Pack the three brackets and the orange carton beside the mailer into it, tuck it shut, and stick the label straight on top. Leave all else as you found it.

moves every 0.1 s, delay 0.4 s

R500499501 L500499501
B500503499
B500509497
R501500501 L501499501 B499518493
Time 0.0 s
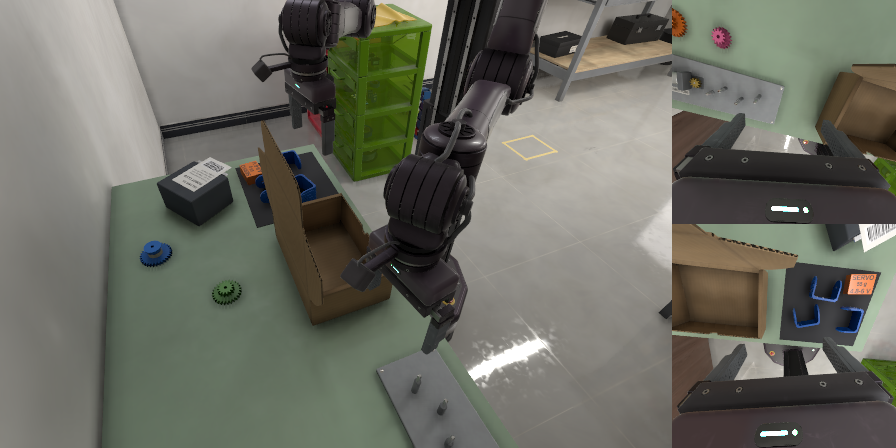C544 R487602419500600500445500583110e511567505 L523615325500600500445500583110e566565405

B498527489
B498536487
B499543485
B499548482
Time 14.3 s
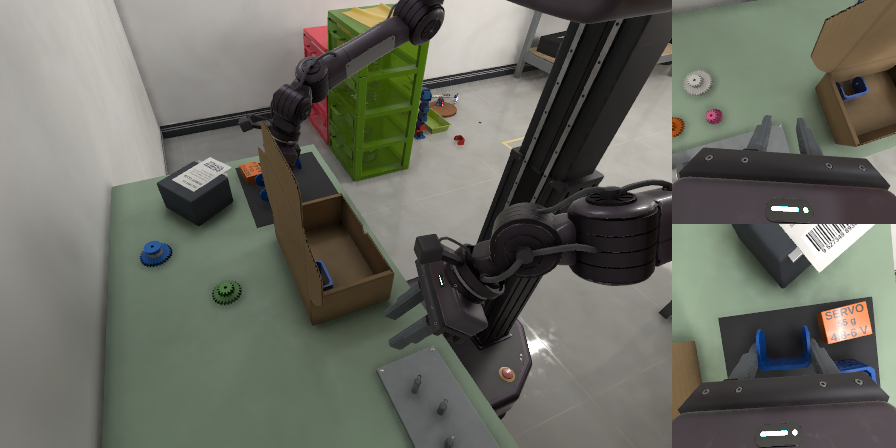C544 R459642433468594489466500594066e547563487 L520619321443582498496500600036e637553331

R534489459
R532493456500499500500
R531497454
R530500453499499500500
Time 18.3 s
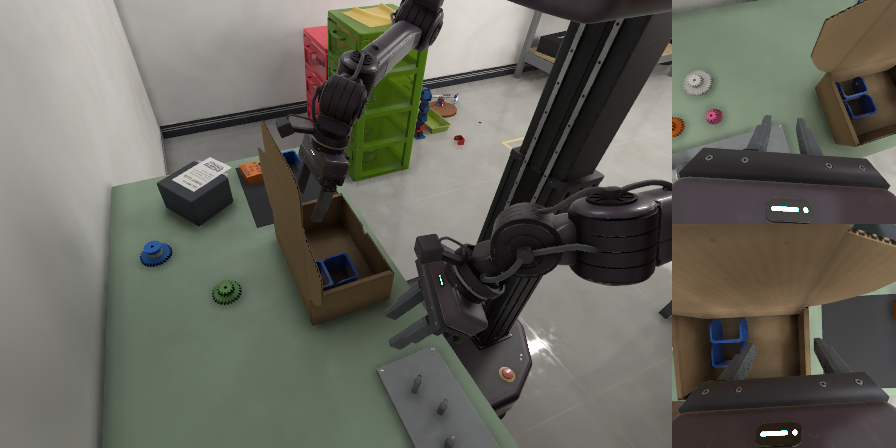C544 R484623395469594486458500591085e546564481 L520619321443582498496500600036e637553331

R469510546500499500500
R468512545500498500500
R469513545500498501500
R470513545500498501500
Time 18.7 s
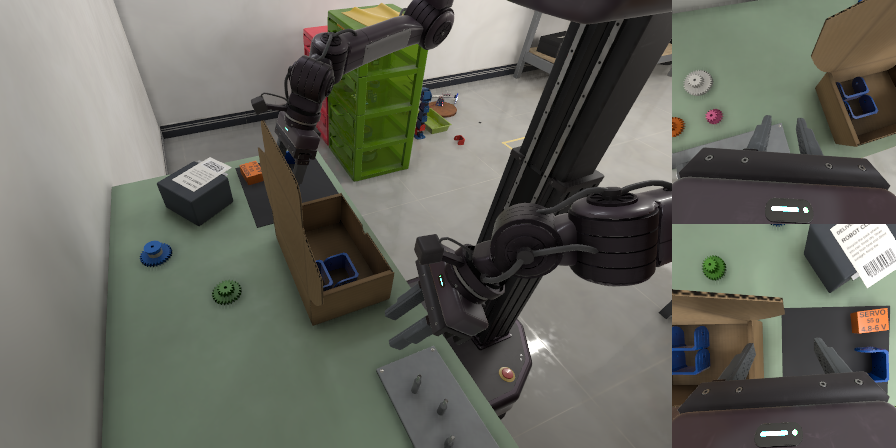C544 R470624415470594485455500589085e551564484 L520619321443582498496500600036e637553331

R470512546
R472510543500499500500
R483506527
hold
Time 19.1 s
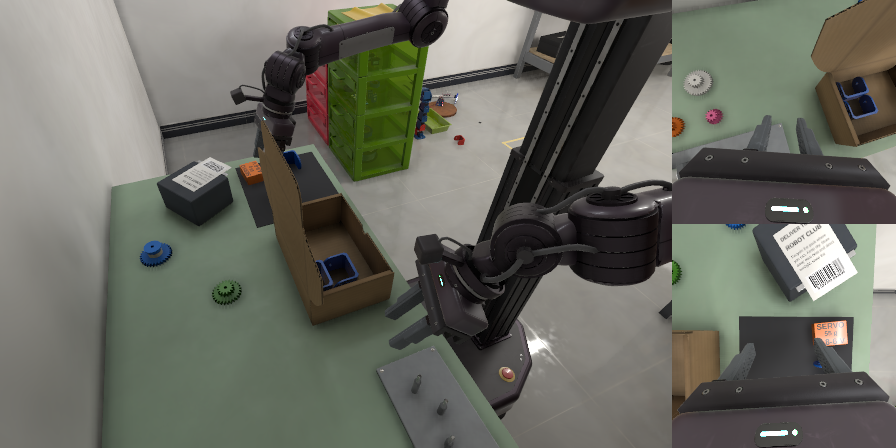C544 R456629435470594484453500588085e547563486 L520619321443582498496500600036e637553331

hold
hold
R501499500
hold
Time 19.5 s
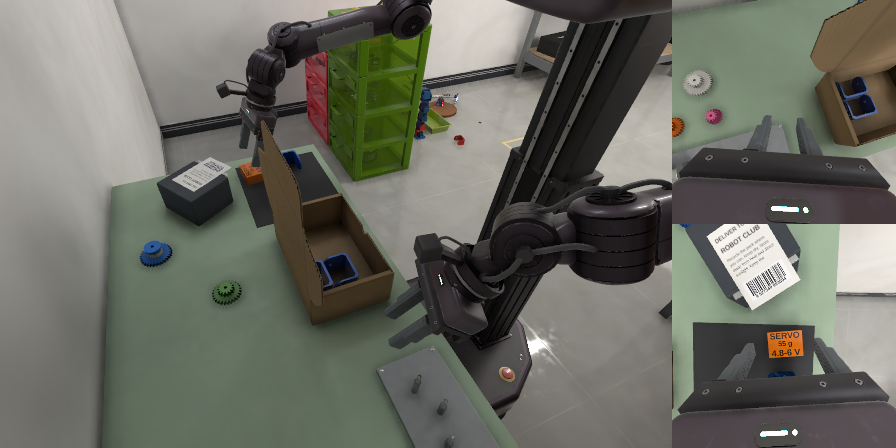C544 R444634452471594483451501587085e539560489 L520619321443582498496500600036e637553331

R500509500
R500524498501500500500
R500531497
R501527498
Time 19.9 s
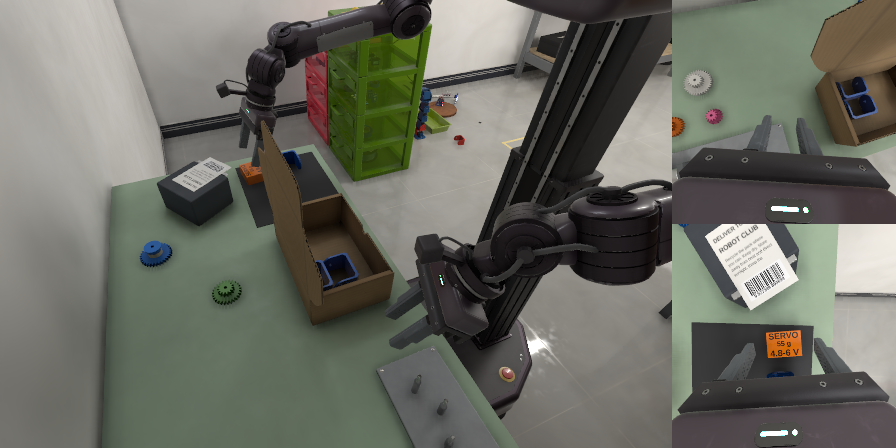C544 R445634452470594483451500587085e539560489 L520619321443582498496500600036e637553331

R502517499500500501500
R502506500
hold
hold
